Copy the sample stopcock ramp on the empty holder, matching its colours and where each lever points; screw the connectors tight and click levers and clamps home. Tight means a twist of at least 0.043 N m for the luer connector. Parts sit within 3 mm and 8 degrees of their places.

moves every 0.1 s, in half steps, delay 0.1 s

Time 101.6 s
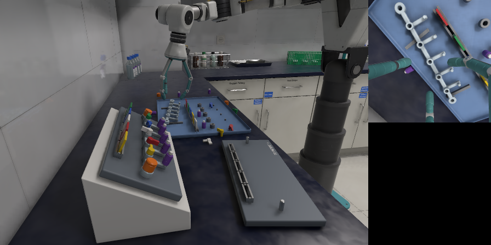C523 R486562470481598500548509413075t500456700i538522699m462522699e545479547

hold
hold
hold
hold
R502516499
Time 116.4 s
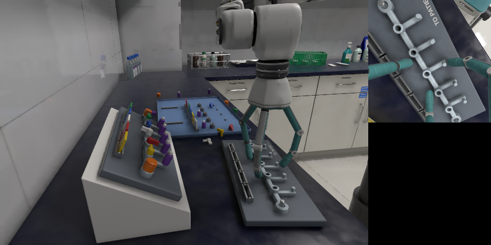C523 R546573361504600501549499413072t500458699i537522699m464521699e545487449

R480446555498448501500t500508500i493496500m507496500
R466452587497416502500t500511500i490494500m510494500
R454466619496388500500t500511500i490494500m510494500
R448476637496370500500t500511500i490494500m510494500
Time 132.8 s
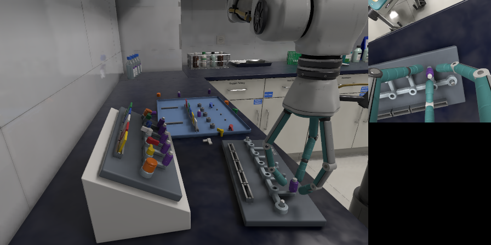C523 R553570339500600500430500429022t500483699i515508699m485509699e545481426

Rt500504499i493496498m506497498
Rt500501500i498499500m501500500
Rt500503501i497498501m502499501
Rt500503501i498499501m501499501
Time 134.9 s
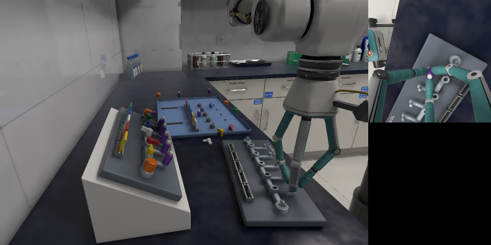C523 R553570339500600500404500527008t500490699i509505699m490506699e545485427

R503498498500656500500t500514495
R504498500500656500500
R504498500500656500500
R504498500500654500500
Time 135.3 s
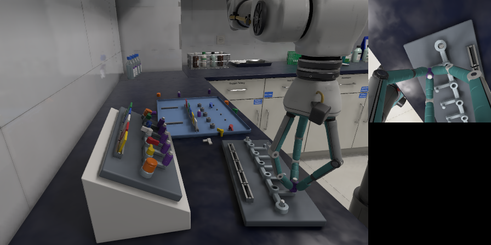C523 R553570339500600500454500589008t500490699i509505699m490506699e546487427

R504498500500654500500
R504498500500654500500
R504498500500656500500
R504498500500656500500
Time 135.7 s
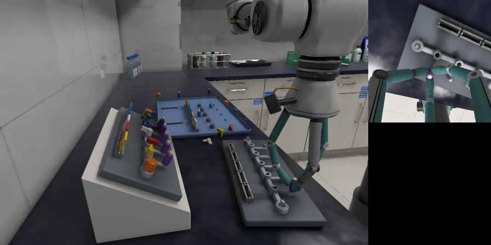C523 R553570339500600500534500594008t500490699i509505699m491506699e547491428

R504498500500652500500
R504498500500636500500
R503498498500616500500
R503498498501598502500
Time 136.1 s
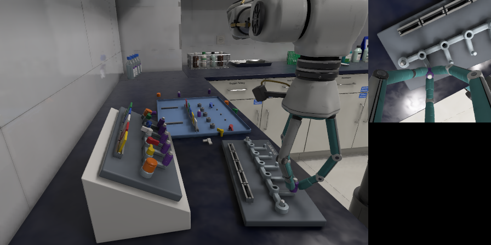C523 R553570339500600500590500543008t500490699i509504699m490506699e548494428

R503498498500590500500i478491491m519488491
R503498498500588500500
R504498500500586500500i476494491m516485492
R504498500500586500500
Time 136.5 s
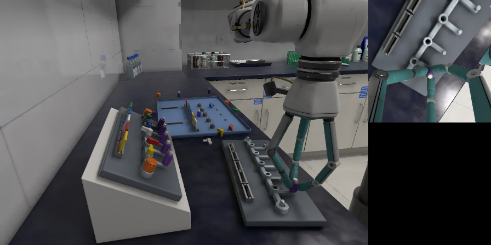C523 R553570339500600500600500495008t500490699i511502699m493508698e549496428

R504498500500586500500i475496491m515483492
R503498498500586500500
R503498498500586500500i474497490m514482492
R504498500500586500500
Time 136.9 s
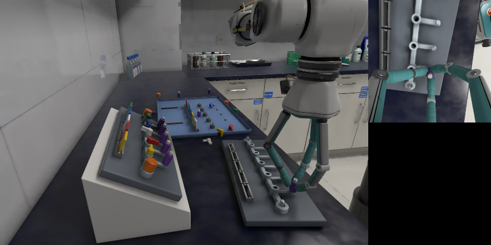C523 R553570339500600500587500452008t500490699i511501699m494508698e550499428

R504498500500586500500i473500490m512481492
R503498498500588500500m512479491
R503498498500588500500t501514495i474503491m511477491
R503498496500588500500t501514495i477506493m512476491e504510500
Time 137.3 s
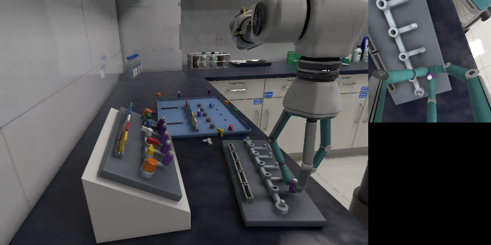C523 R554570339500600500557500418007t500490699i508498698m493510699e551501428

R501498497500582500500m511474490
R498498497501560502500
R496498497499536503500t501515494i481508494
hold
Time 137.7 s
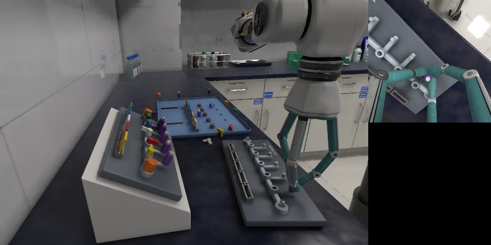C523 R554570339501600500521500402005t500490699i504497697m493510698e552503428

hold
hold
Rt501514495i482508495m510474491
hold
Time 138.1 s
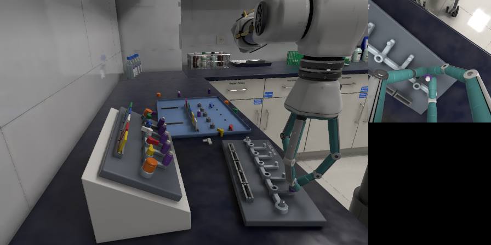C523 R554570339500600500516500401005t500490698i505497697m494510698e552503428

R496498497500500500500
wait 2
R496500497501456502500t501511496i490500497m511487494
R496500497501418502500t500504499i495502499m503493499
R496498497501416502500t500499500i500501500m499500500
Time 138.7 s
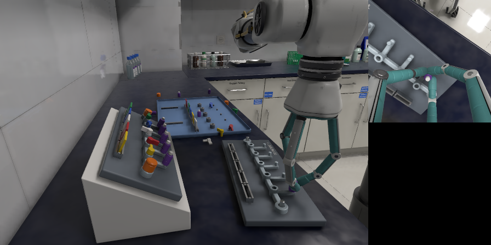C523 R554570339500600500525500403006t500490699i506497697m494510698e551502428

Rt500499500i500501500m499501500
Rt500499500i501501500m499501500
R499498498t500499500i500502500m498501500
Rt500495500i504505500m494502500
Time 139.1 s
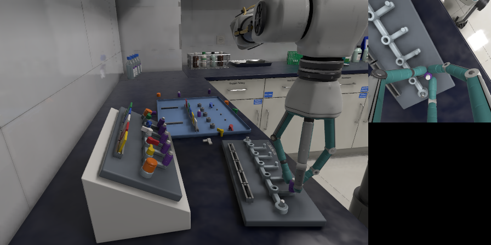C523 R554570339500600500552500415011t500487699i509498698m492511698e551500428

Rt500491500i509511501m492501501
Rt500494500i510513501m493499501
Ri506508501
R501496502i501502500m498499500
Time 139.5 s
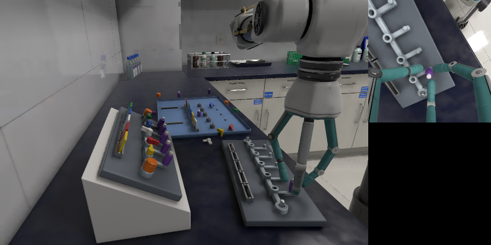C523 R553570339500600500553500415028t500479699i519510699m484511699e550500428

R498478513i499499500
R492460532500502500500t500502500m501498500
R478456572500506500500i497498499m503498499
R466462611500508500500t500513496i484491495m516490494
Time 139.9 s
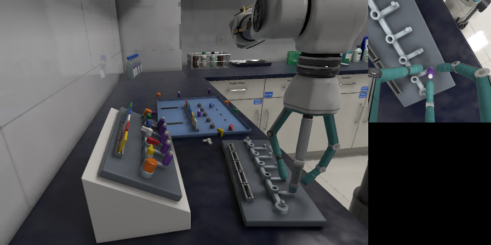C523 R552567341500600500553500415027t500480699i518510699m483510699e549498432

R455476642500512500500t500501500i498499500m500500501
R449484659500512500500t500509498i490495497m510494497
R447492667500512500500t500494502i507504503m492505503
R446492670502512499500
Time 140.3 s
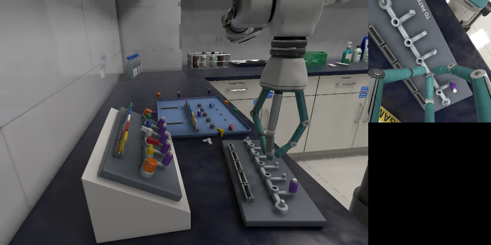C523 R545563362499600500548500412007t500489697i508505696m493504697e549496455

R446494670502514499500
R448494669502514499500i502501501
R447494667500514500500
R448494669500514500500
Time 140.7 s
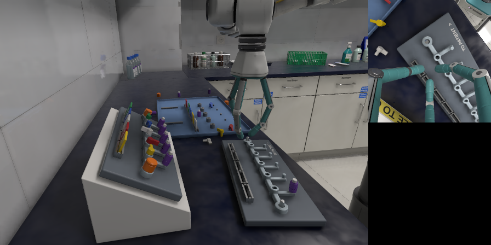C523 R536563388500600500541500409023t500482699i516509699m485509699e554491479

R446492670500514500500
R447494672502514499500
R446492670502514499500
R446494670502512499500
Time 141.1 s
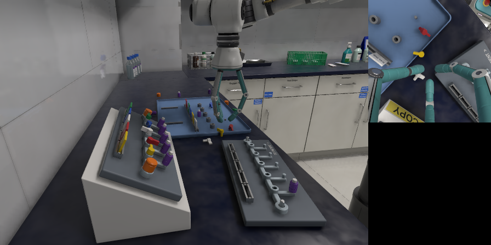C523 R528562415500600499534499406023t500482699i516509700m485509699e564484499

R445494668501512502500
R446494665501512502500
R452496653501512502500
R458500633501512502500
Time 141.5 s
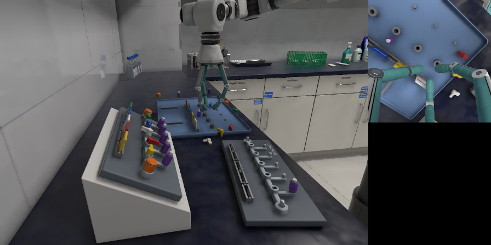C523 R519562441500600500528500404023t500482699i516509700m485509699e574475512

R470512602
R477520570500506500500
R488520541
hold
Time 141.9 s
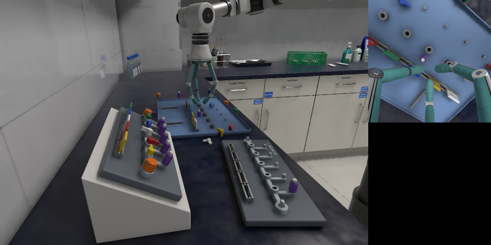C523 R513564457500600499524499403023t500482699i515509700m485509699e578472516

hold
hold
hold
R503502501501474502500t500501500i499499500m501499500
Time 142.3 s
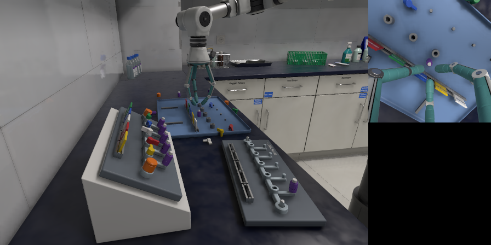C523 R513565459500600500523499403023t500482699i515509700m485509699e578472517

R502508503501444502500t500502500i496498499m503498499
R502514508501412502500t500501500i499499500m501499500
R503518510500394500500t500502500i496498499m503498500
R501516511500396500500t500500501i501501501m499500501
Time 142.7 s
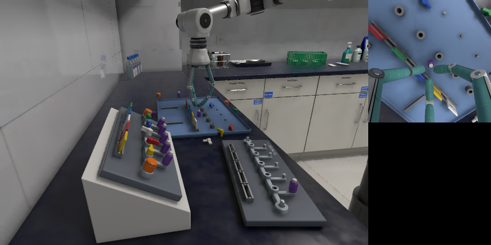C523 R513567460500600500557500418018t500484699i513507699m487508699e578472517

R501512506500410500500i501501500
R500508504500438500500t500499500
R503506501
R503514501
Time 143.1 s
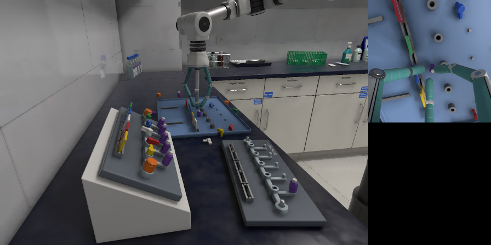C523 R512569461500600500584500446020t500483699i514508699m486508700e578473517

R504526500
R503536498
R503538498
R502526499
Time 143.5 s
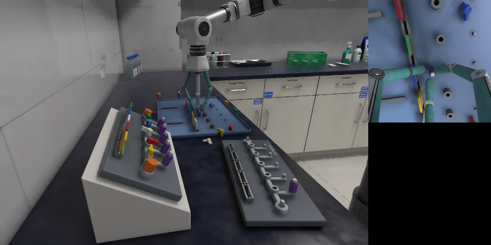C523 R513574461500600500585499448020t500483699i514508699m486508700e578475516

Rt500502500i498499500m503499500
Rt500505500i496498500m504498500
hold
Rt500501499i498498499m503498498
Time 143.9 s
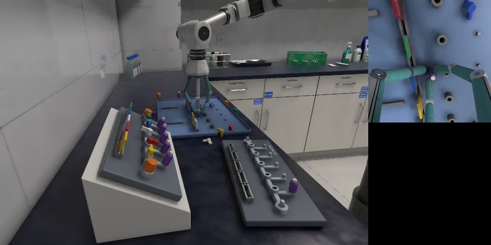C523 R513576461500600500585500448014t500488699i512507700m488506700e578475516

R502496499m503499498
R502482499
R503466498
R503452498
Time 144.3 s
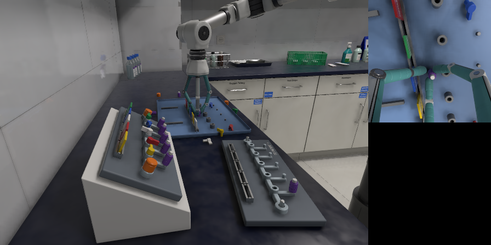C523 R512575461500600500585500448014t500487698i513506699m488506699e578475516

R503450498
R503462501
R502476499
hold
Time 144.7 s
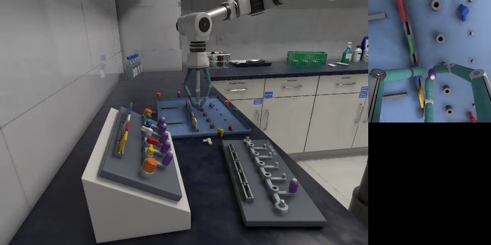C523 R512569461500600500585500448014t500487698i513506699m488506699e579473517

hold
hold
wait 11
R475490491501500502500e482506485
R446484485503500501500
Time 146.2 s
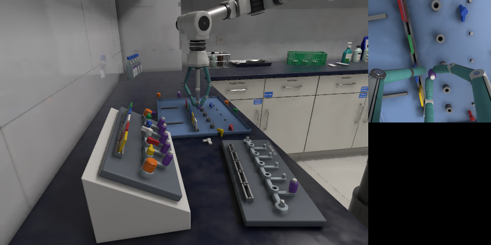C523 R512568461500600500585500448014t500487698i513506699m488506699e578473516

R406492475504500503500
R385508470505500502500
R395532472
R421544478
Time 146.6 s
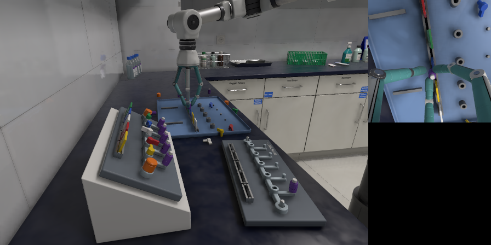C523 R498568457500600501585501448014t500487698i513506699m488506699e569479506

R456542488
R481530495
R496518497
R502512499501500502500
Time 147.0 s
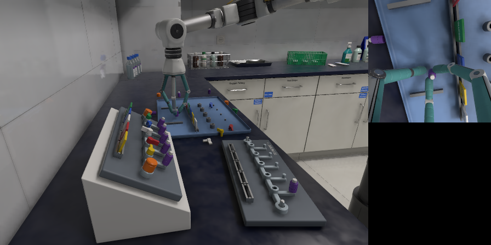C523 R490575455500600502585501448014t500487698i513506699m488506699e565483501

hold
hold
hold
hold
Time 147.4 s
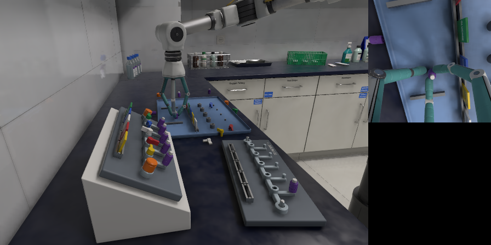C523 R490576455499600502585502448014t500487698i513506699m488506699e565484501

hold
Ri498500499
Rt500497501i501502500m499502500
Rt500493501i504504501m495504501
Rt500493501i505504501m493505501
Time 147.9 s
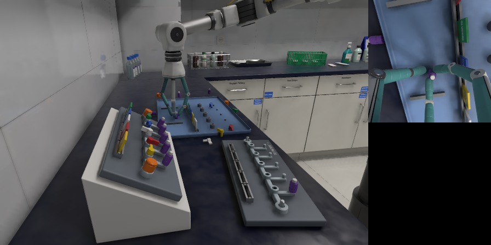C523 R490576455499600502585502448019t500483699i514508699m487507699e565484501

Rt500495500
Rt500498500
Ri501501500
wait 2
R503476498
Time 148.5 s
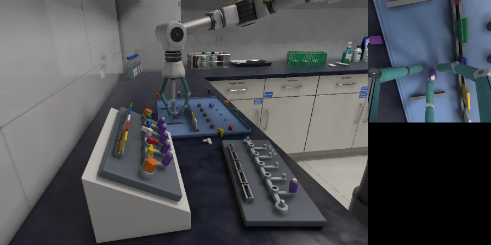C523 R490576455499600502585502448030t500478699i518511700m481511700e565484501

R503454498t500502500i498499500m502499500
R505430497498500501500t500505499i493496498m507496498
R510420497497500499500t500502500i499499500m502499500
R512440498
